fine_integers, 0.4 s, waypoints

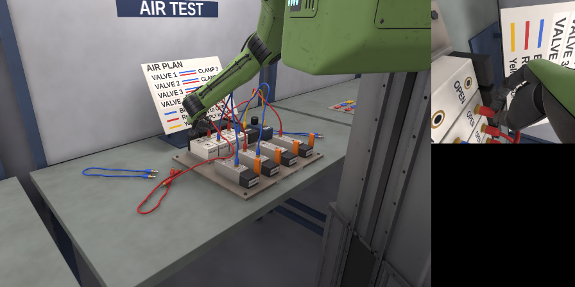R 127 -690 966, -68 -41 -60, 54 -84 -4, 0, tips 16 39 125, 27 51 123, 5 33 90, -11 42 110. Base. Camera 321 382 1361, -19 -90 -39, -98 21 0
12690,-68985,96639,25206,7755,-12698,0,1586,3858,12468,2740,5114,12251,541,3328,9016,-1093,4172,11024,0,0,0

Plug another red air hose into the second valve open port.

12276,-68997,95720,25269,7831,-12732,0,2802,5676,11759,2216,4274,11923,557,3320,9134,-1094,4112,10998,0,0,0
